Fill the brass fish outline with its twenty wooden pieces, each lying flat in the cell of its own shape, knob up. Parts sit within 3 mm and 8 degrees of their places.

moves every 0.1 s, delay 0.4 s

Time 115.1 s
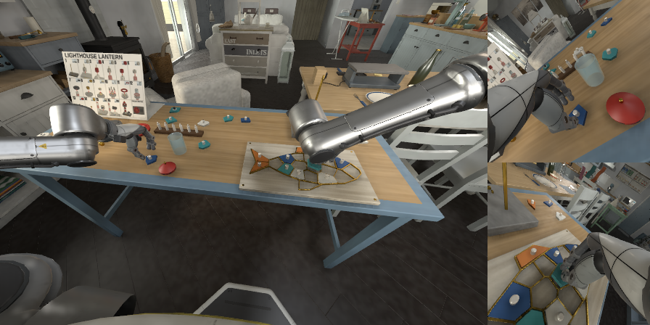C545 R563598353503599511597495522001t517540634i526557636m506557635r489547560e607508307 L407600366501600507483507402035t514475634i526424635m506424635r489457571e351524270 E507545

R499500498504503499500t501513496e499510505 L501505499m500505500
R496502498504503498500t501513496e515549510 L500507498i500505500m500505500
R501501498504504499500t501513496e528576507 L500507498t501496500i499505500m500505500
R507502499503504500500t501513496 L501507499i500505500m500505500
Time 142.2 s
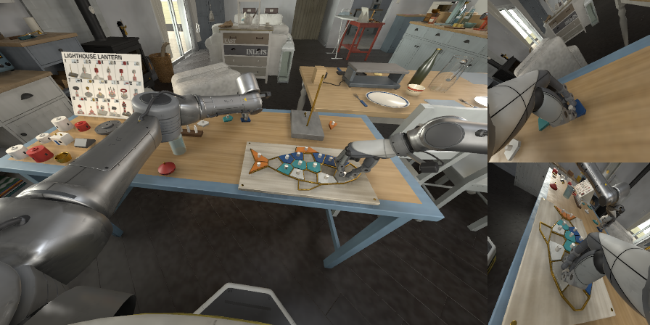C545 R584602341493600505415492552003t517540634i525559635m506559635r489546560e647522256 L501605439499600507517507402003t517460634i526439636m506443635r489457568e444551344 E507545

Rt500500499i500500499m500500499 Lt500492498m500502499r500499497
Rt500499500i500501500m500501500 Lt500492497r500499497
R499498499m500501500 Lt500492497r500499498
Rt500499500i500501500m500501500 Lt500492497
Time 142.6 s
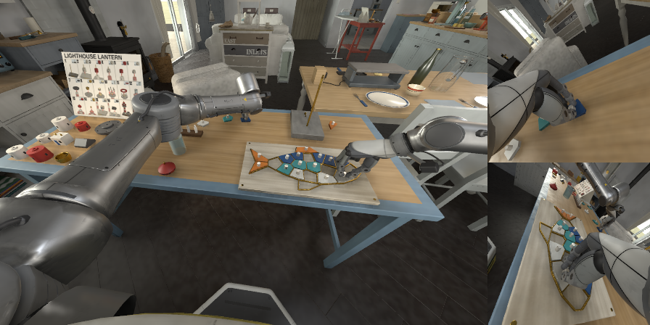C545 R584602341493600505415491552003t517540634i525559635m506559636r489546560e647522256 L501605439499600507517507402002t517460634i526439636m506444634r489456565e444551344 E507545

Rt500498500i500502500m500503500 Lt500492497r500499499
R499495499t499493500i500508500m500508500r500499502 L499496499t500492497r500498499
R499490499t498490500i499512500m500514500r500499506 L499492498t500492498
R500485504500502500500t498488500i500513500m500513500r500497507 L502485493500503500500t500492498
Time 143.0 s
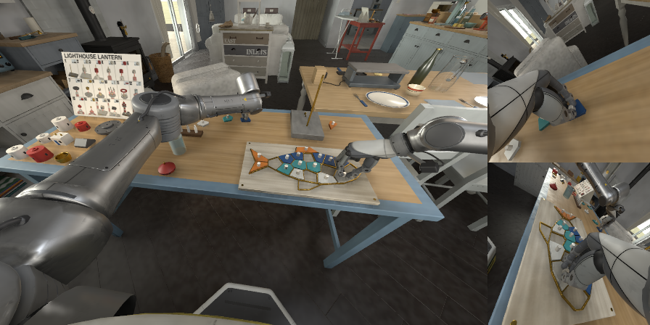C546 R584601341493600505415491552006t517538634i526561635m506560635r489546560e647522256 L501605439499600507517507402002t517460634i526439636m506444634r489455561e444551344 E507545

R502481512500505500500r500498507 L507480488500507500500t500492498
R505483522500509499500t499497500r500499505e495494512 L515478479500514500500t500492497
R509488531499513499500i500501500r500500504e493494519 L521479471500520499500t500491497
R511492542500517499500 L528482463500525499500t500490497i499508497m500503499
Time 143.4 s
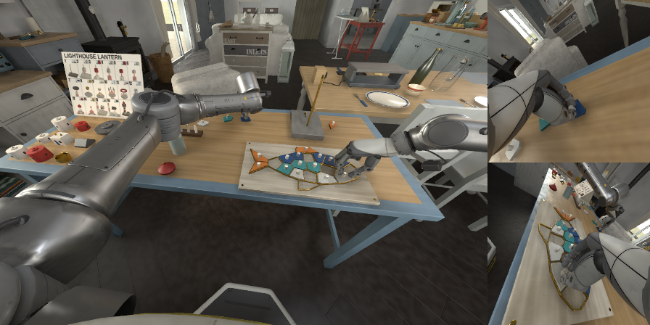C546 R584600341493600505415491552019t516532634i526568635m506568635r489545562e647521255 L501604439499600507517507402002t517460634i526439636m506444634r489453560e444550344 E507545

R512495550500520499500 L534484456500530499500t500488496i498509497e480491498
R514497553500522499500 L537488452500532499500t500488496e484493498
R515497553501522499500 L537491452500533499500t500488496i498509497m500504498e491497499
R515499553501522499500 L537496452501533499500t500488496e494498499
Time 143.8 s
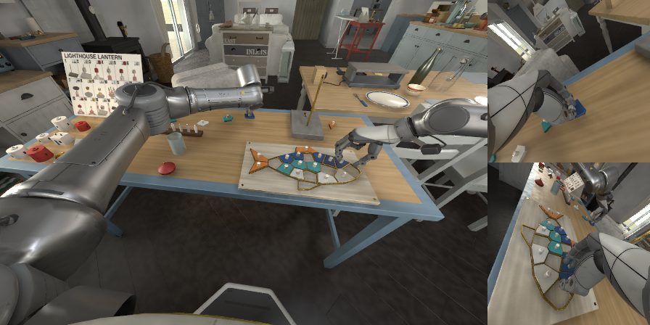C545 R588593353494600504424493565035t514525634i526576635m506576635r489544571e645518261 L508595429501600508494508401002t517460634i526439636m506444634r489453560e434544344 E507545

R515499553501522498500 L537499452501533498500t500488496
R515499553502522498500 L537500453501533498500t500488496
R515498553502523499500e477506538 L537500452502533499500t500488496m500503499
R515499553502523499500e473507540 L538500451502533499500t500488496
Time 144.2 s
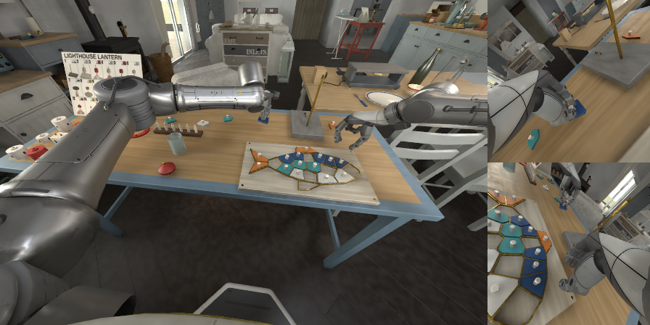C546 R593592373496600505445494583035t514526634i526576635m506576635r489544571e641518272 L522591412504600508454509411002t517459634i526439636m506445634r489453560e429542343 E507545

R515499552502522498500e470510541 L538499452502532499500t500488496
R513501549502520498500e468514540 L535499456503530499500t500488496
R511502544502518498500e467516537 L531500460503527499500t500488496
R509505535502515498500 L525502467502522499500t500488496
